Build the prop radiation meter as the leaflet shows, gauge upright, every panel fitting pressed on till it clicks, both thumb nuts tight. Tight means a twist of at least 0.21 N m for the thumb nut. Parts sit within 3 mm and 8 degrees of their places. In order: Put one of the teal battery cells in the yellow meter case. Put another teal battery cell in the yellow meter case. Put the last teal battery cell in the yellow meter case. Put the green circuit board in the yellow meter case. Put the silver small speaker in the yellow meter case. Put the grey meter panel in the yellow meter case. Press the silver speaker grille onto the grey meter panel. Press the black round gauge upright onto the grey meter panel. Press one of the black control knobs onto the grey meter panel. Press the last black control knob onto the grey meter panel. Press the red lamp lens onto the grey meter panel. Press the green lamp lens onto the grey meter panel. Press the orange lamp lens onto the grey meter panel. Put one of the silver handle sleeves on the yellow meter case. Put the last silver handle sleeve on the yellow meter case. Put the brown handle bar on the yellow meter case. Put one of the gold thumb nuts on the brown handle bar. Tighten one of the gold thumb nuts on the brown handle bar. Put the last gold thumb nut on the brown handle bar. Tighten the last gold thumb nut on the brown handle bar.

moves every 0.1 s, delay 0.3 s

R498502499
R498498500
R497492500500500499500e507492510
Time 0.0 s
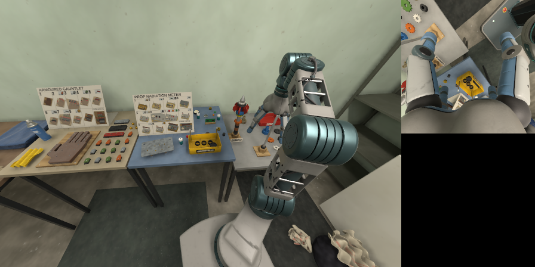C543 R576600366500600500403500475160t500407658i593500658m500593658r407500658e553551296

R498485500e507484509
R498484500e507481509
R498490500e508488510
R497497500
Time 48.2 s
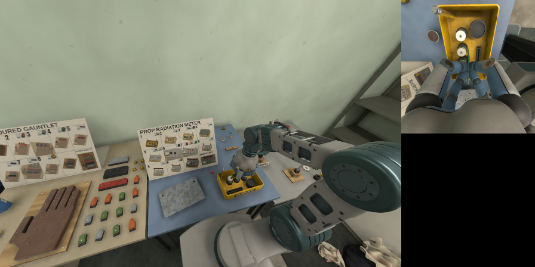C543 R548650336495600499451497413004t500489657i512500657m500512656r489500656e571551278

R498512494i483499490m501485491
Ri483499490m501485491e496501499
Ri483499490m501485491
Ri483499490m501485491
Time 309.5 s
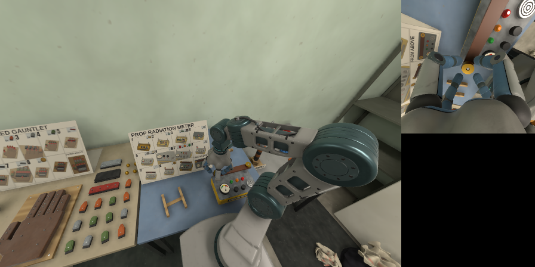C543 R519643337500600500500500400042t500470657i531500658m500530657r469500657e567552290

R500508500500493500500
R500506500
hold
hold
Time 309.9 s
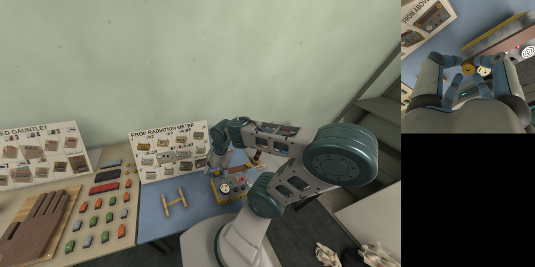C543 R519644337500600500550500413042t500470657i531500658m500530657r469500657e567552290

hold
Rt500505500i494500500m500495500r505500500
R500506500
Rt500505500i494500500m500495500r505500500
Rt500505500i494500500m500495500r505500500
Rt500505500i494500500m500495500r505500500
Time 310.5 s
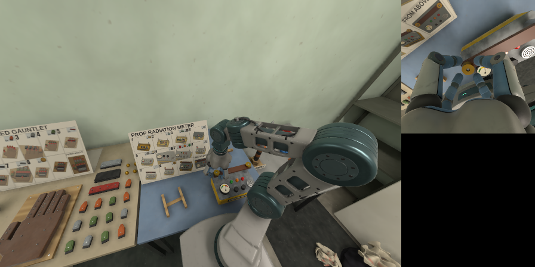C543 R519644337500600500550500413040t500471657i529500658m500529657r470500657e567552290

Rt500505500i494500499m500495500r505500500
Rt500501500i498500499m500499500r501500500
Rt500503498i493500496m500495497r505500497
Rt500506496i488500494m500490495r510500495
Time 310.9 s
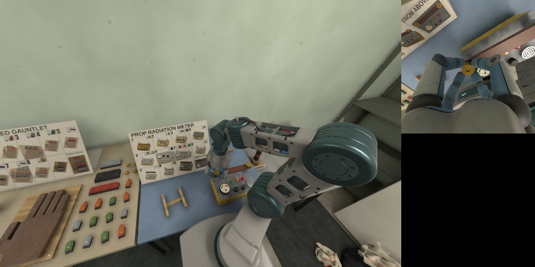C543 R519644337500600500550500413028t500477658i523500658m500523658r476500658e567552290

Rt500508496i486500494m500488494r512500494
Rm500489495r511500495
hold
hold
Ri488500494
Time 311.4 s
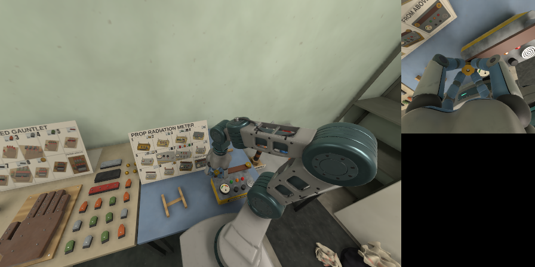C543 R519644337500600500550500413025t500478657i521500658m500522657r478500657e566552290

R499505500500511500500
R500505500500532500500
R500504500500549500500
R500505500500555500500
R500505500500556500500
R499505500500556500500
